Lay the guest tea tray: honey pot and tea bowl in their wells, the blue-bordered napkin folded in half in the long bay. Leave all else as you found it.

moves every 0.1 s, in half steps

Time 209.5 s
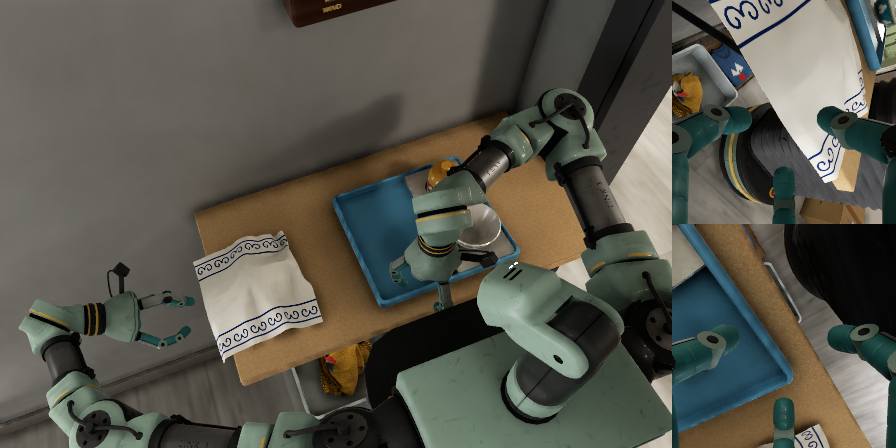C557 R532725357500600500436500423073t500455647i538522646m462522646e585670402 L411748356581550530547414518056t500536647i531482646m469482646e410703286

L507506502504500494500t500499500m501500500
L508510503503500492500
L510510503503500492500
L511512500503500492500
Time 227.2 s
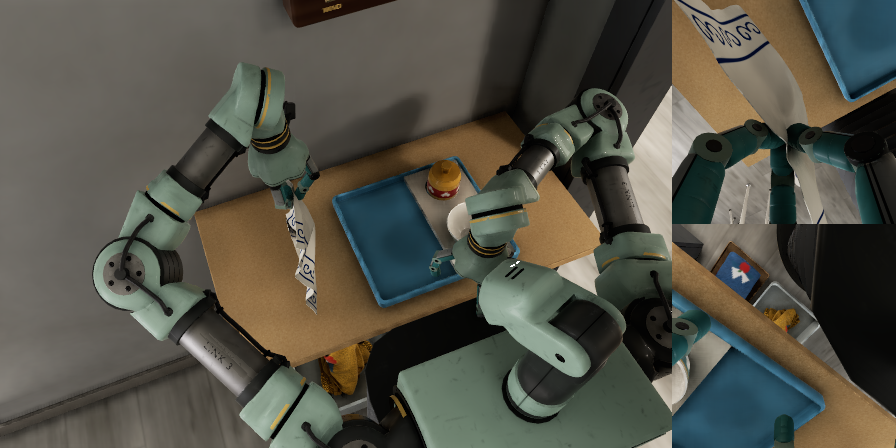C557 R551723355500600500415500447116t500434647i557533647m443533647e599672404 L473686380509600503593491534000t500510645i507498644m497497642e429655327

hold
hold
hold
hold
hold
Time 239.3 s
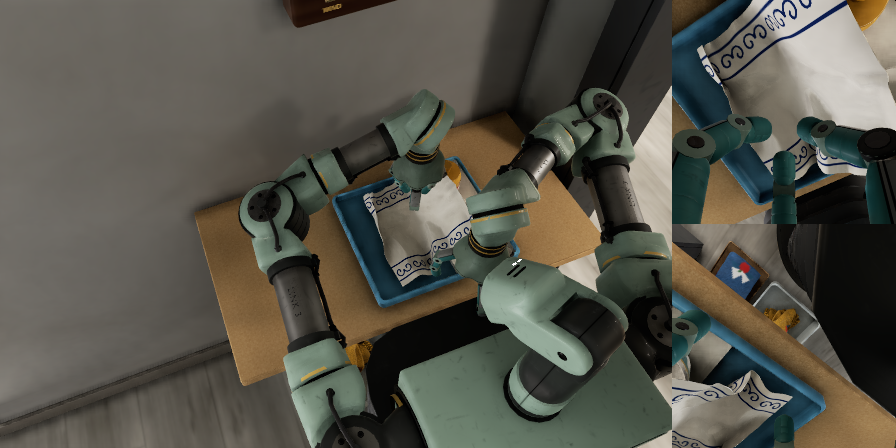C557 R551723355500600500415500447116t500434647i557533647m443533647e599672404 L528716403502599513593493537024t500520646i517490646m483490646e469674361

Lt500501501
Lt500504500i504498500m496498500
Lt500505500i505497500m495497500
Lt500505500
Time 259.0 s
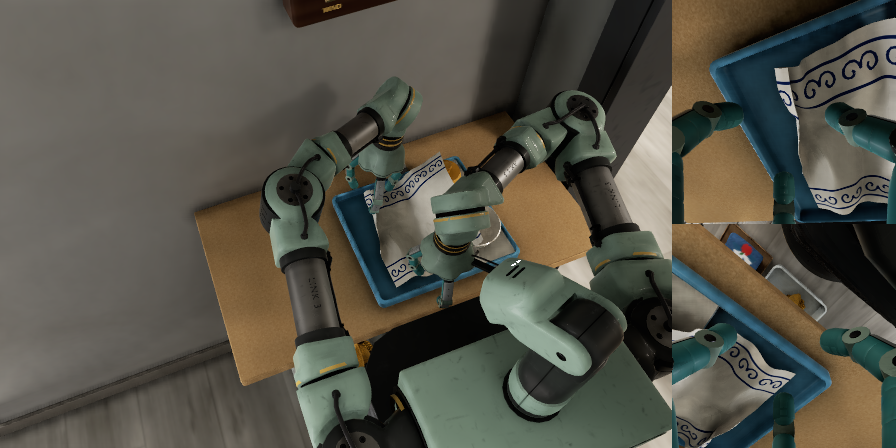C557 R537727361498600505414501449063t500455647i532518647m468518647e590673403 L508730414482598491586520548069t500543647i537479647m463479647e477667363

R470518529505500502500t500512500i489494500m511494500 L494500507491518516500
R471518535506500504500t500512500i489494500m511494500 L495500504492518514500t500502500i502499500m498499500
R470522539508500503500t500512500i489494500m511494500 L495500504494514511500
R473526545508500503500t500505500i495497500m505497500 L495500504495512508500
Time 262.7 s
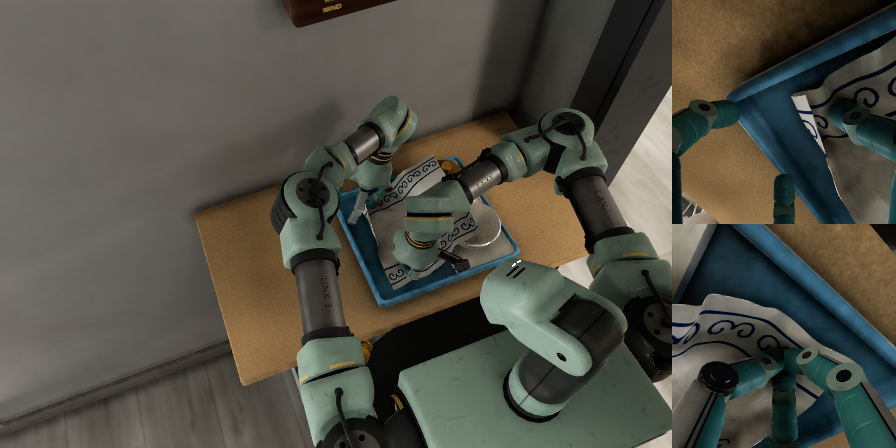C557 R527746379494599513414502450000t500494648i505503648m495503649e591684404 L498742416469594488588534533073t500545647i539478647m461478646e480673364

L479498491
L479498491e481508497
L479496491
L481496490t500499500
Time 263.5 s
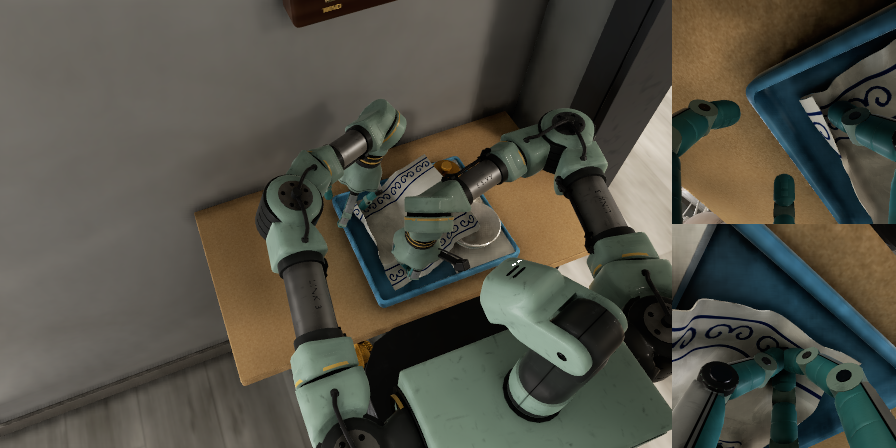C557 R527746379494599513414502450000t500494648i505503648m495503649e591684404 L493742414469594488588534533073t500545647i539478647m461478646e474672363

hold
hold
hold
hold
L499498496
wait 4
L501500497
L501504497
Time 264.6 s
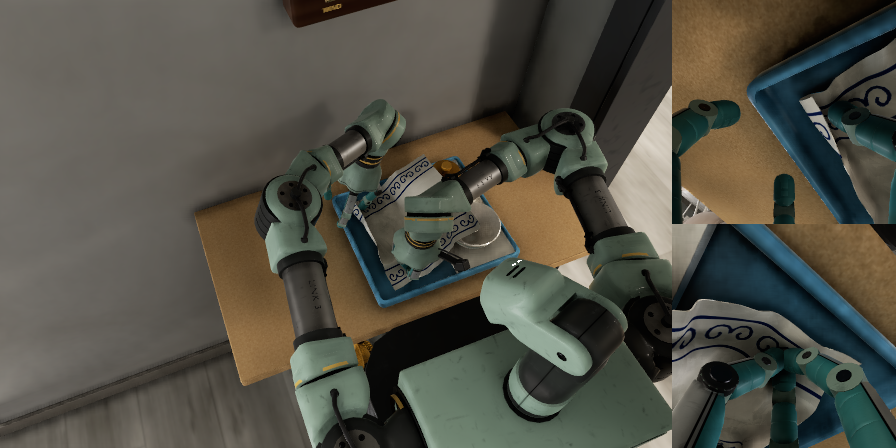C557 R527746379494599513414502450000t500494648i505503648m495503649e591684404 L493742414469594488588534533073t500545647i539478647m461478646e474672362

L501508497
L502510499
L502510499t500501500
hold
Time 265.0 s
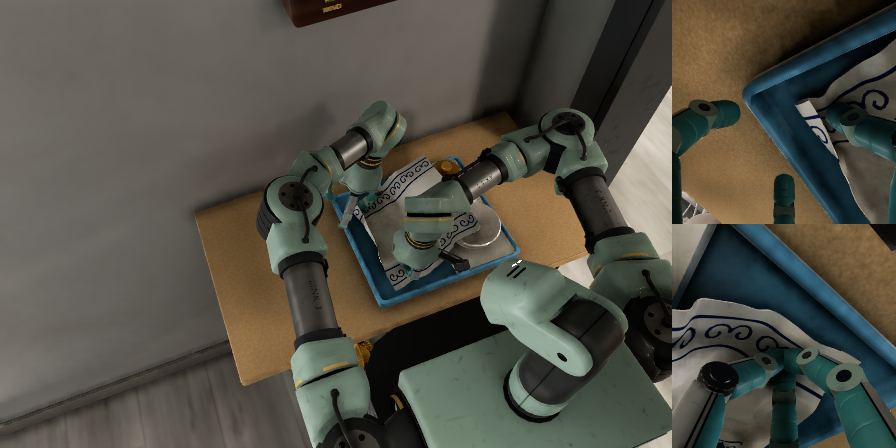C557 R527746379494599513414502450000t500494648i505503648m495503649e591684404 L494743414469594488588533533072t500542646i539478647m461478646e474673363

L499506496
L497502497t500504501
L499502498t500505501
L504504500t500506502
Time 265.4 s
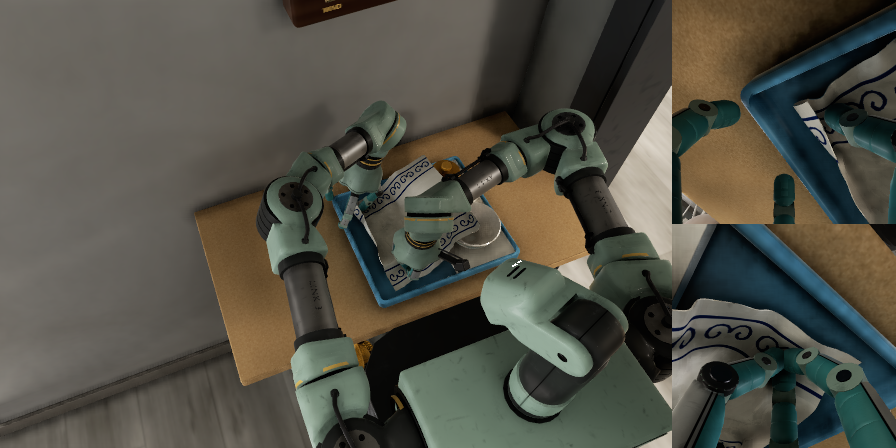C557 R527746379494599513414502450000t500494648i505503648m495503649e591684404 L494743414469594488589533533071t500542646i539478647m461478646e474673363

L507504502
L512504504t500507502
R501504497499500498500 L512504504t500509501
L515502505t500511501
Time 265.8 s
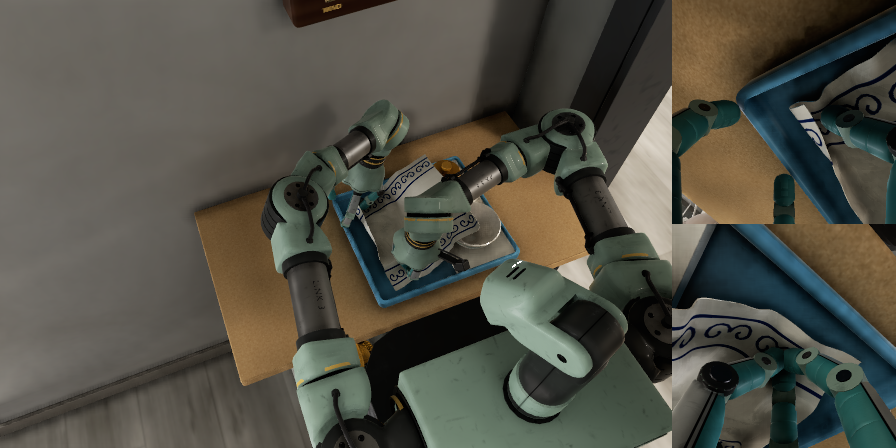C557 R527746379494599513414502450000t500494648i505503648m495503649e591684404 L495744415469594488588533533069t500539646i539478647m461478646e476674363

L515502505t500513501
L517502504t500514502
L517504504t500514501
L517504504t500514501
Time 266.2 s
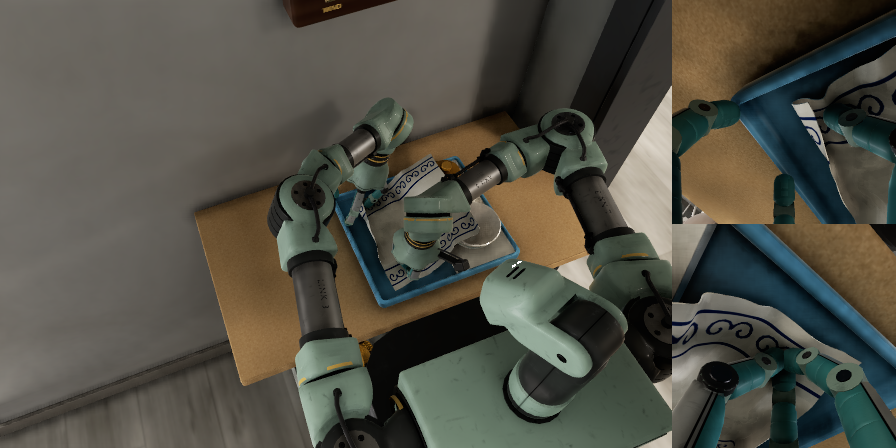C557 R527746379495599513414502450000t500494648i505503648m495503649e591684404 L497743416469594488588533533071t500541646i539478647m461478646e479674364

L519504505t500515501
L519504505
L516504502t500516501
L511504500
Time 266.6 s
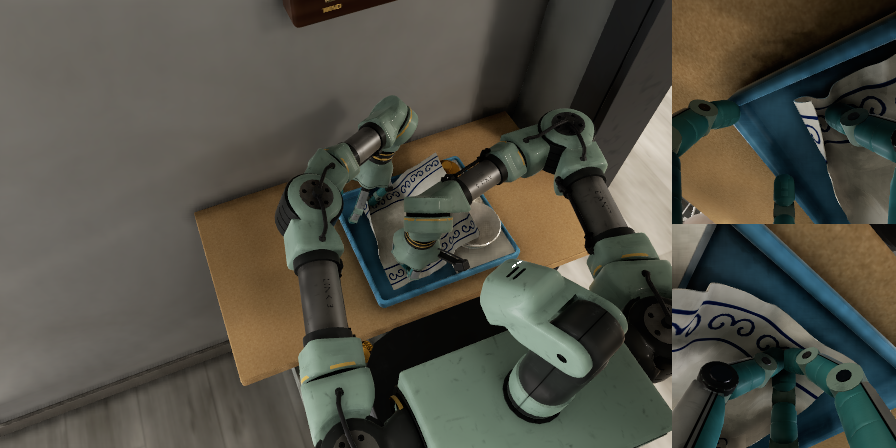C557 R527746379495599513414502450000t500494648i505503648m495503649e591684404 L499743417469594488588533533072t500542646i539478647m461478646e482674364

Lt500516501
Lt500516501
Lt500516501
Lt500517501
Rt500516491i481489487
R503498497t500512493i486492490m516491488
R503494497t500505497i494497496m506496495 Lt500517501
R501490497t500493499i507504499m493504498
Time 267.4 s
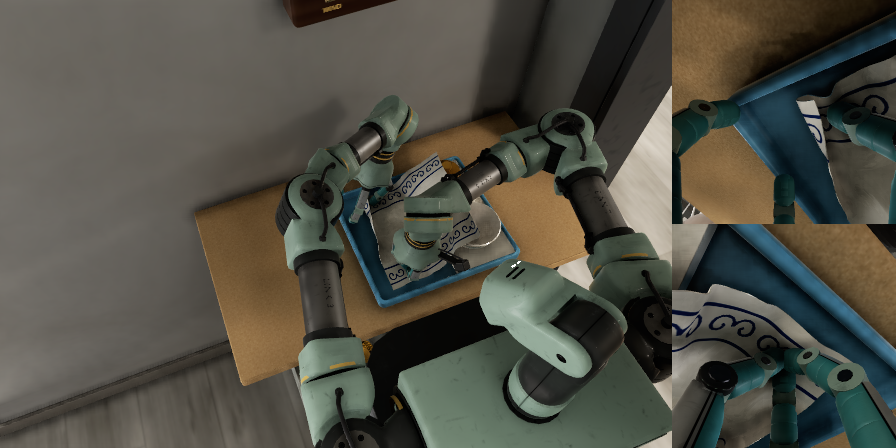C557 R527746378495599513414502450000t500493648i505504647m494503649e591684404 L499743417469594488588533533073t500544646i539478647m461478646e482674365

R499488498497500499500t500499499i502501499m499501498
R498490501495500498500t500492499i508504499m492504498
R500494504493500498500t500498500i503501500m497502500
R498498507492500497500t500489500i510505500m490506500
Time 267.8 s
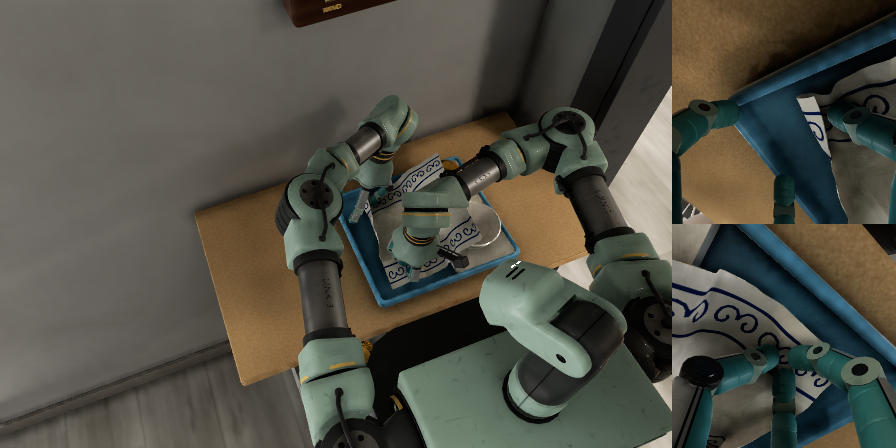C557 R526745379496599511414502449009t500487647i510506646m490506646e591683404 L499743417469594488588533533073t500544646i539478647m461478646e482674365

R497500510490500495500t500497500i504502500m496502500 Lt500516501
R496500512487500494500t500489500i510506500m490505500
R494498513487500494500t500497500i503502500m497502500
R497498514488500496500t500490500i509506500m491506500 Lt500515501
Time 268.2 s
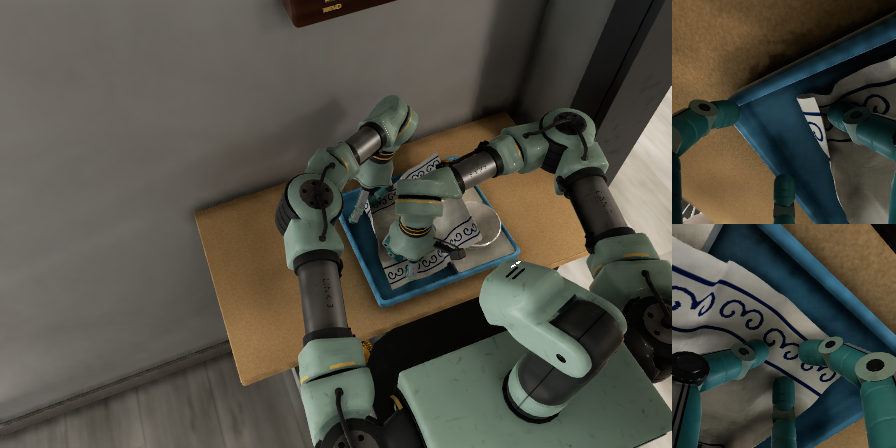C557 R526745381499600504414501449026t500478647i518510646m482510646e592684404 L499743417469594488588533533073t500544646i539478647m461478646e482674365

R498500511490500497500t500497500i503502500m497502500
R499502509493500498500t500489500i510506500m490506500
R498504505t500497500i503502500m497502500
R499508503t500490500i509505500m490505500
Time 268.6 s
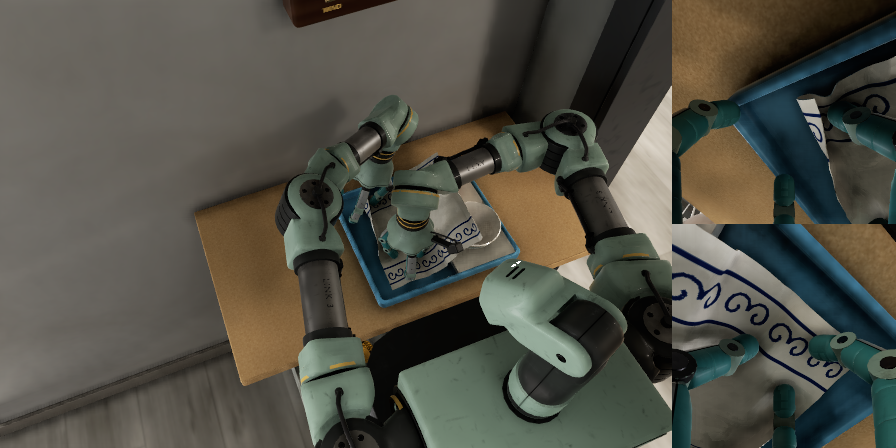C557 R525746382500600500414500449043t500470647i525515646m475515646e592684404 L499743417469594488588533533073t500544646i539478647m461478646e482674365

R500512500t500489499i511506500m489506500 Lt500514501
Rt500489500
hold
Rm495503501
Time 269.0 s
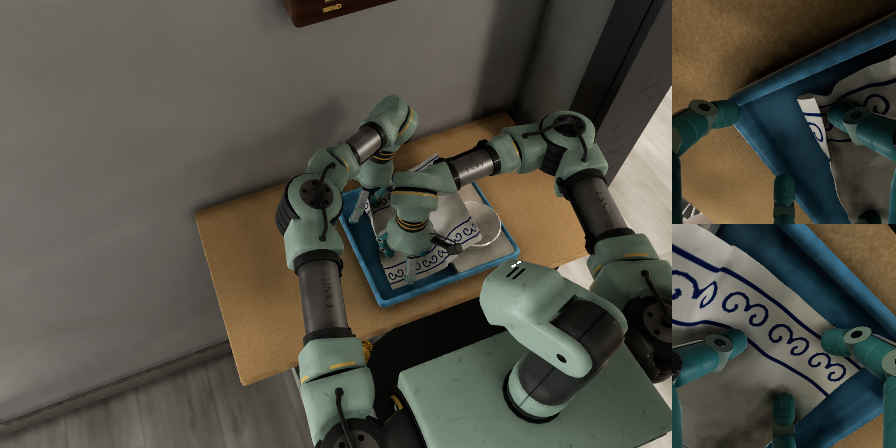C557 R525747382500600500414500449061t500461646i534519646m467519646e592685404 L499743417469594488588533533073t500544646i539478647m461478646e482674365

Rt500497501i503502501m495503501
Rt500496500i503502501m495503501 Lt500513501
hold
R500504500t500496500i504502501m495503501
R499506498m495503501
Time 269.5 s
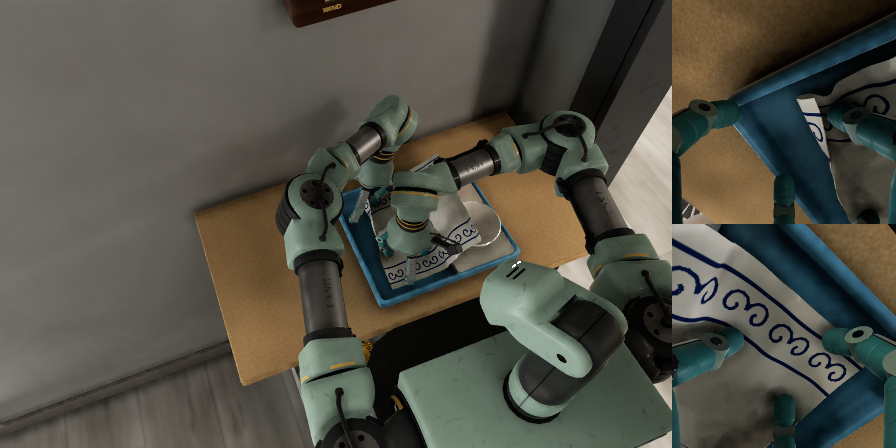C557 R525747382500600500414500449065t500458646i534520646m466520646e592685404 L499743417469594488588533533073t500544646i539478647m461478646e482674365

R499508498i504502501m494503501
Lt500512500
Rt500499501i505503501m493504501
hold
Rt500500501 Lt500512501
Rm493504501
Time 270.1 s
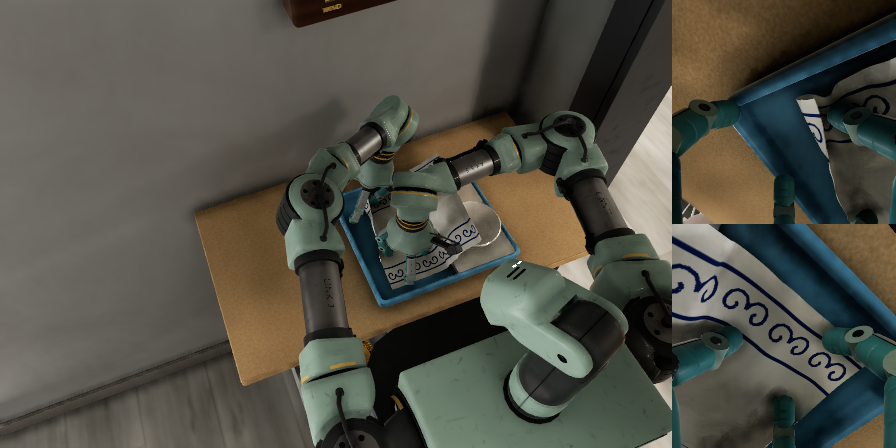C557 R525747382500600500414500450067t500457647i535520646m464521646e592685404 L499743417469594488588533533073t500544646i539478647m461478646e482674365

hold
Rt500501500
Ri506504502
hold
Rm495503502
Rt500501500
Ri507504502m496502502 Lt500511502
Ri507504501 L503504497
R501510497t500501500 L503502497
Ri507505501m495502501 L503502497
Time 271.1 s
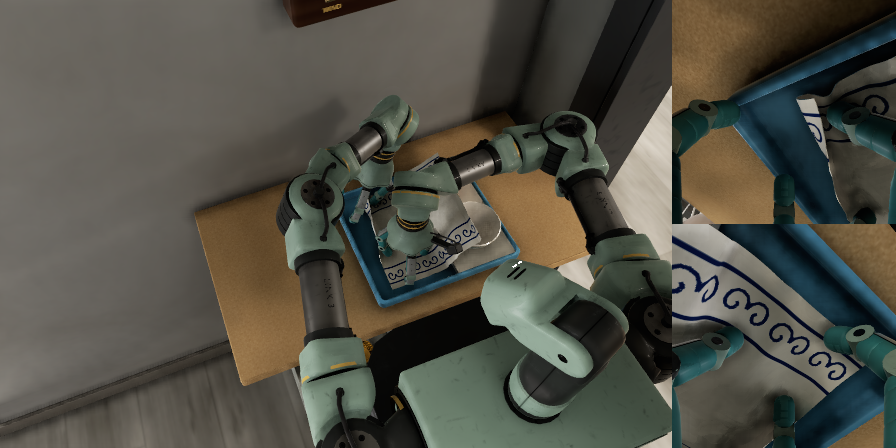C557 R525747382499600500414499450068t500458647i536521647m464521647e592685404 L500743417469594488588533533073t500544647i539478647m461478646e482674365

R501508497 L503500497
L503500497
L500500496
Rt500502499m496501500 L495500493
L490502491
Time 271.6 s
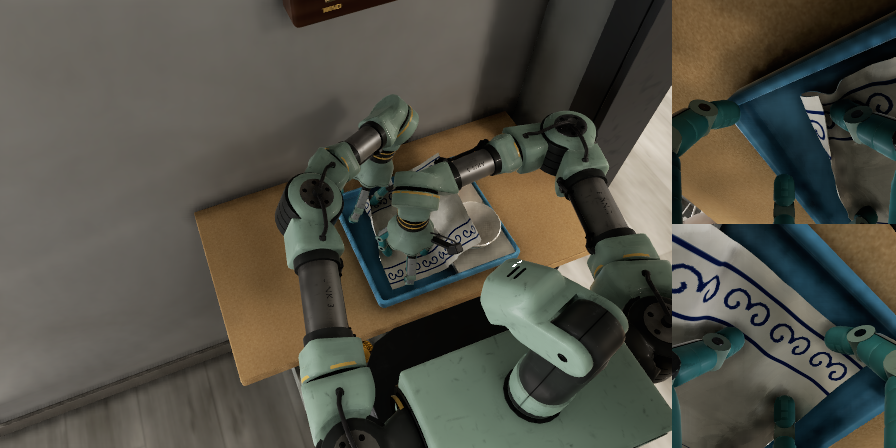C557 R525747382499600500414499449067t500459646i536521647m464521647e592685404 L499743417469594488588533533075t500547647i539478647m461478646e482674364

Ri505503500 L487502490t500508500
Ri505503501 L485504489t500506500
L482506488t500503500
Rt500499500 L482506488t500501500
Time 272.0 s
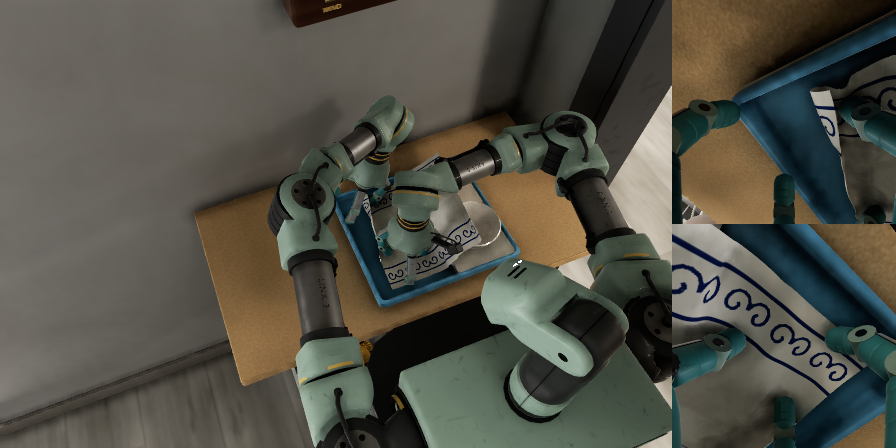C557 R526747382499600500414499449067t500460646i536522647m464522646e592685404 L497742416470595489589532533079t500553647i539478647m461478646e479673364

Rm497500501 L482508488t500497500
R499508498t500499501 L480508488t500494500
Rt500499501i504502501m497499501 L478508487t500491500
L476508488t500490500
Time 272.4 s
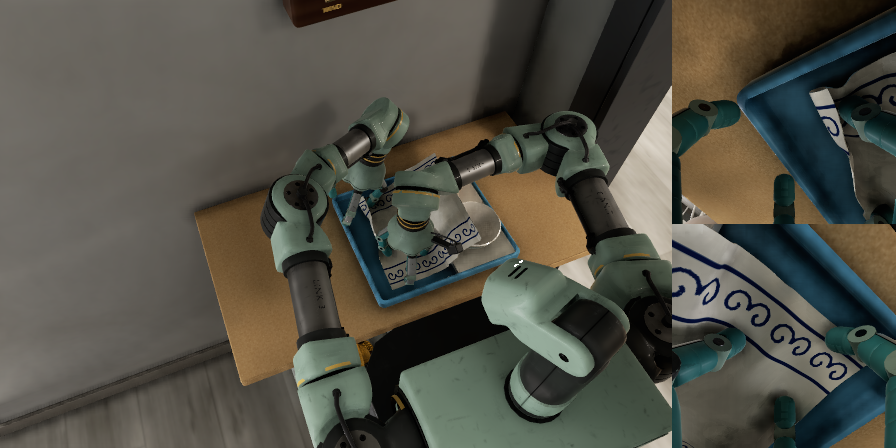C557 R525747382499600500414499449067t500460646i536522647m464522647e592685404 L495743415470595489589532533078t500551646i539478647m461478646e476673363

Rt500498501 L477506490t500490500
Ri504502501m497499501 L477504492t500491500
R501510497499500498500 L480502493t500492500
Ri504501501m497499501 L483502494t500493500
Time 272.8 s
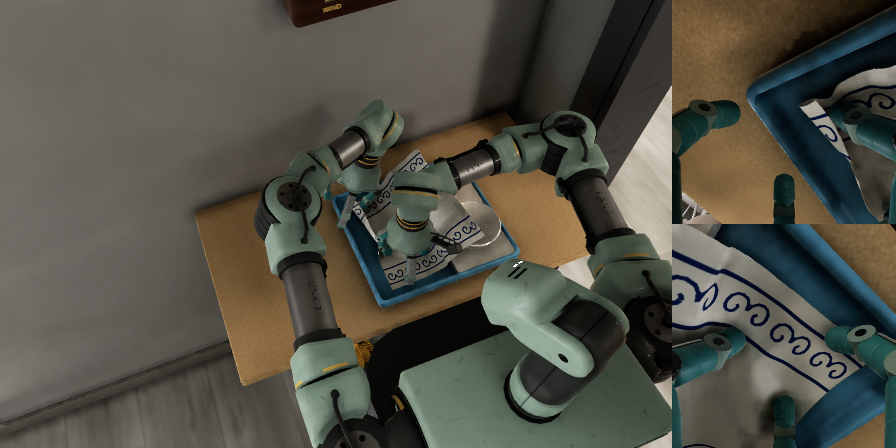C557 R525747382499600500414499449067t500460647i537521647m464521647e592685404 L493743414470595488589532533074t500546647i539478647m461478646e474673362

R501508497t500498500 Lt500493500
Ri503501501m497499501 Lt500496500
Rt500498500m497499501 Lt500498500
Rm497499501 Lt500499500
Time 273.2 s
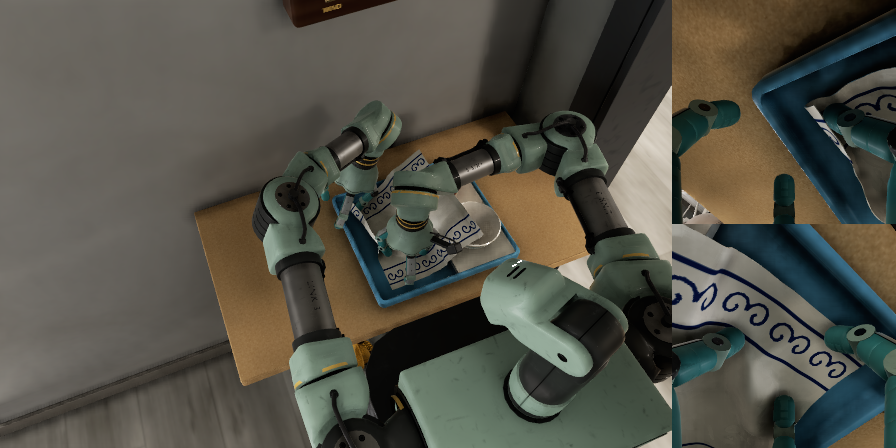C557 R525747382499600500414499449067t500459647i537521647m464521647e592685404 L492743414469594488588533533071t500541647i539478647m461478646e473673362

Lt500500501
Rt500498500 Lt500501500
Ri502502500 Lt500501500
Lt500502499
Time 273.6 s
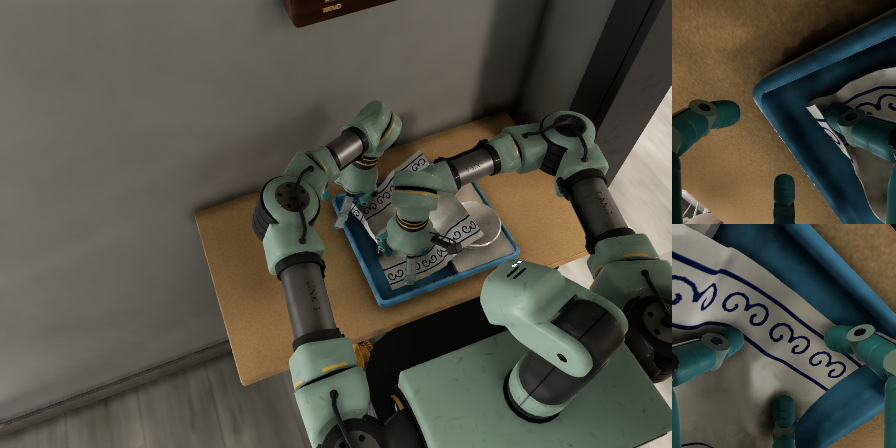C557 R525747382499600500414499449067t500458646i537521647m464521647e592685404 L491743414469594488588533533071t500542647i539478647m461478646e473673362

Lt500502500
Lt500502500
Lt500503500
Rt500499501
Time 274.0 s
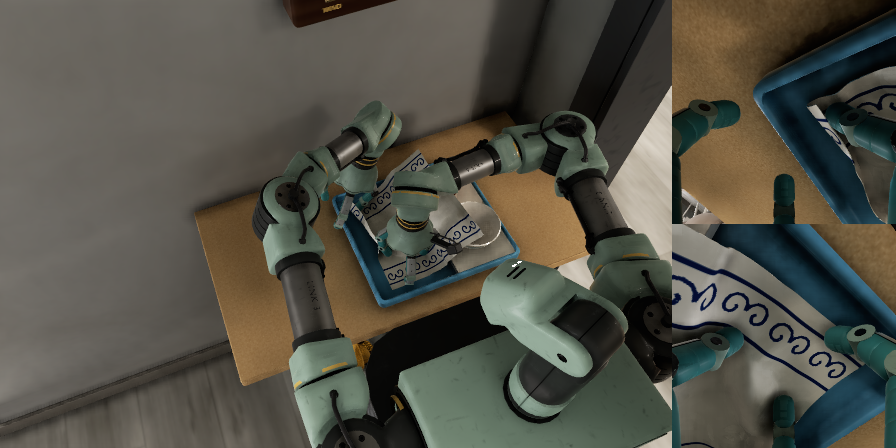C557 R525747382499600500414499449067t500458646i537521647m464521647e592685404 L491743414469594488588533533072t500543646i539478647m461478646e473673362

hold
Ri501502501 Lt500503501
Lt500504501
hold
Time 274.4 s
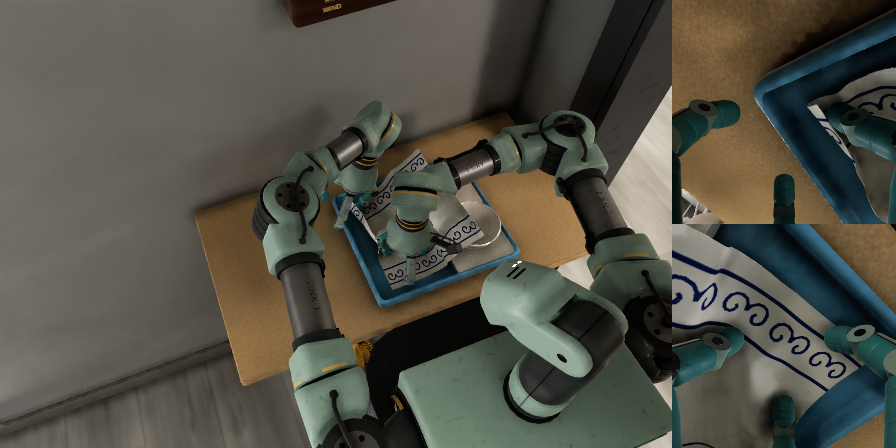C557 R525747382499600500414500449067t500458647i536521647m464521647e592685404 L491743414469594488588533533072t500543646i539478647m461478646e473673362

Rt500499500
Ri501502500 Lt500504501
Lt500505501
hold
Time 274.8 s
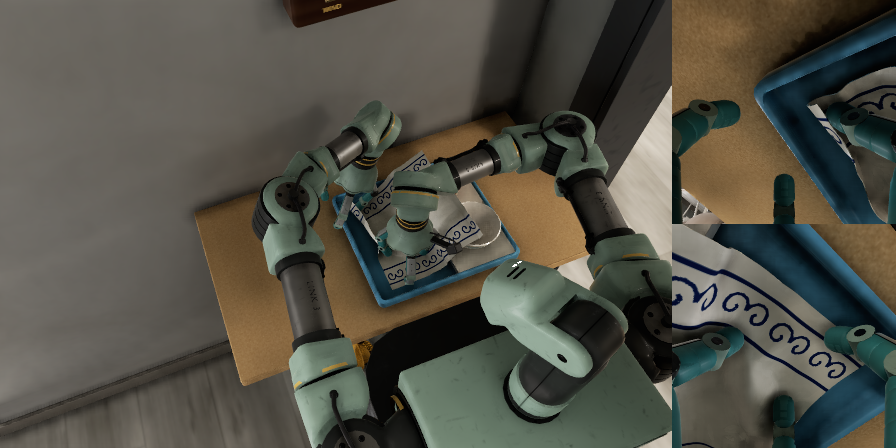C557 R525747382499600500414499449067t500458647i536521647m464521647e592685404 L491743414469594488588533533072t500543646i539478647m461478646e473673362

hold
hold
Lt500505501
hold
